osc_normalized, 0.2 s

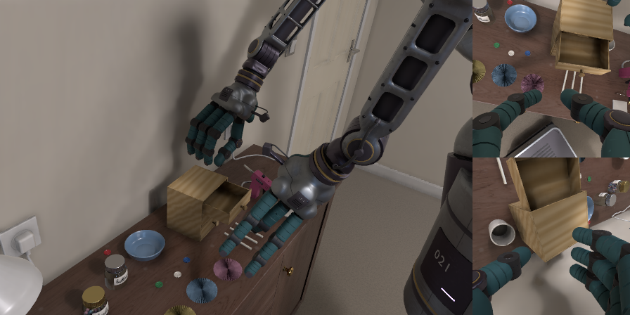R 645 -503 207, 45 31 -84, 67 50 55, 70, tips 0 -51 231, 37 48 234, 0 48 234, -37 47 234. L 560 -221 203, 37 -42 -83, -55 -82 17, 32, tips 0 31 232, 37 -162 209, 0 -29 235, -37 -162 209. Camera 822 487 799, -22 -83 -51, -98 19 10

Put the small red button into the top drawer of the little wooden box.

[0.000, -0.004, 0.010, -0.004, 0.002, -0.001, 0.31, 0.000, 0.000, 0.000, 0.000, 0.000, 0.000, 0.000, 0.000, 0.000, 0.000, 0.000, 0.000, 0.088, 0.263, 0.075, 0.029, -0.026, 0.091, 0.69, 0.000, 0.000, 0.000, 0.000, -0.011, -0.008, 0.000, 0.000, 0.000, 0.000, -0.011, -0.008]
